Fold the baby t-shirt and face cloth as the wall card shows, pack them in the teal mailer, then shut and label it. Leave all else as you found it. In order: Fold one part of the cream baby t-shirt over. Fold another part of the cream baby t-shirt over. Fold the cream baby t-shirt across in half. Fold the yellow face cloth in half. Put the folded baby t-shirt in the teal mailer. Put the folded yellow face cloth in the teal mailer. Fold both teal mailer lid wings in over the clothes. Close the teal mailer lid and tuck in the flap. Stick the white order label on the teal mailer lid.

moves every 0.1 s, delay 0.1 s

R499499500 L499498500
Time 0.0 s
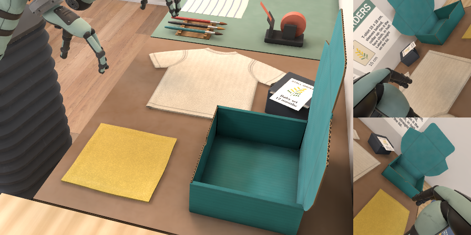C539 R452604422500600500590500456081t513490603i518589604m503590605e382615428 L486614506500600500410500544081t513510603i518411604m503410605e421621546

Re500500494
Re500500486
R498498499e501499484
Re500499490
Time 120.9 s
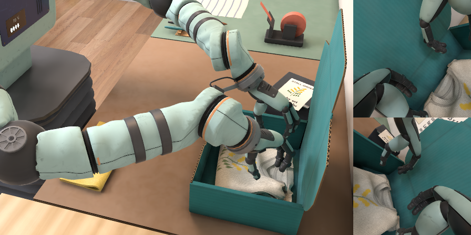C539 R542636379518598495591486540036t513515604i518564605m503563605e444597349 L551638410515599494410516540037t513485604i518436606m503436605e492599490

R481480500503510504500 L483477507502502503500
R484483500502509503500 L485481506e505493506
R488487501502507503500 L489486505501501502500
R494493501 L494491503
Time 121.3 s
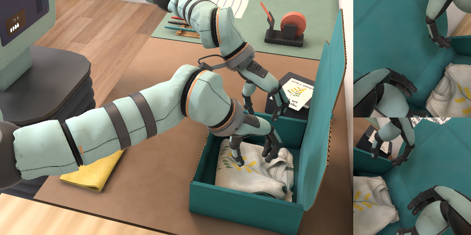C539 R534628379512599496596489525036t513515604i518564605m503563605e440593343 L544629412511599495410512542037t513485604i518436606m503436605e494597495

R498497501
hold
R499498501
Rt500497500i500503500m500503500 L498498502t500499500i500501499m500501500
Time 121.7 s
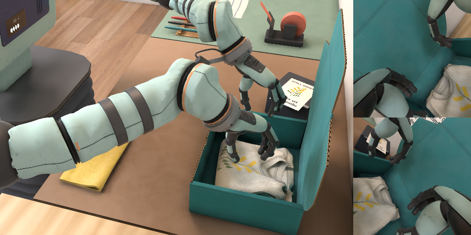C539 R533627379510599497597491522036t513515604i518564605m503563605e439592342 L543627413510599496410511543037t513485604i518436606m503436605e494596496

R498498504500496500500t500492500i500509500m500509500 L494498506t500495500i500504499
R497499506500491501500t500486500i500514500m500514500 L490497512500500501500t500499500i500501500
R496500507501488502500t500483500i500515500m500516500 L487496516t500496500i500502500
R496500509501487502500i500511500 L484496518501501501500t500501500i500499500
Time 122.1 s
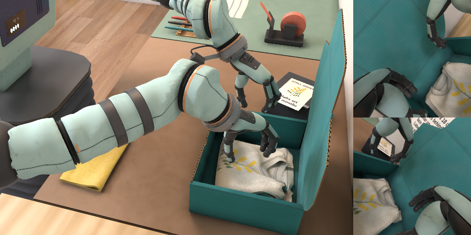C539 R532627380509600498595492531057t512505605i518575605m503574605e439592342 L540626416509599496410510543033t513483604i518439605m503437605e495597498

R495500510501485502500 L483496520501501502500i500499500
R495500510501484502500 L482496521501501502500
R496501510501483502500 L481495519501501502500
R496501509500483502500 L480496518501501502500
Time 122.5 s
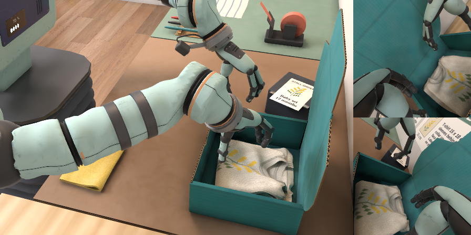C539 R530628384506600501585494552075t512495604i518583605m503582605e440593343 L532625424507600496411508545034t513483604i518438605m503437605e495600507

R496501509500484502500 L480497515501501502500
R496502510500486502500 L481498512501501502500
R497502509499486501500 L480499509501501502500
R498503509498486501500 L479500507501501501500
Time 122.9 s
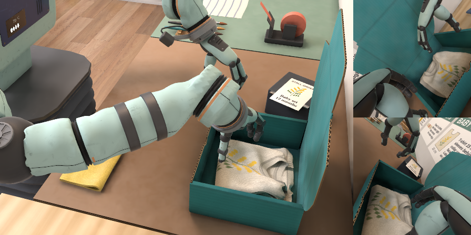C539 R529629388503600502571496571075t512495604i518583605m503582605e443594346 L524624430505600497411506546034t513484604i518438605m503437605e495601514

R498505510498486501500 L478502505501501501500
R498506511498485501500 L477503505501502502500
R499506511498485501500 L476504505501502502500
R499507511498485502500 L477504505501501502500
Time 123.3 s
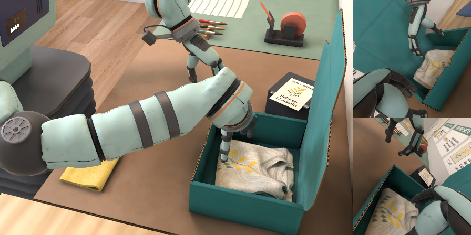C539 R528632392501600500553499585075t512495604i518583605m503582605e447595351 L514626432503600498412504548034t513484604i518438605m503437605e494603516

R498509510497486502500 L478505504501501502500
R498509510497487501500 L479505504501502501500
R499509509498489501500 L481504503501501501500
R499509507499491501500 L483504503501501501500
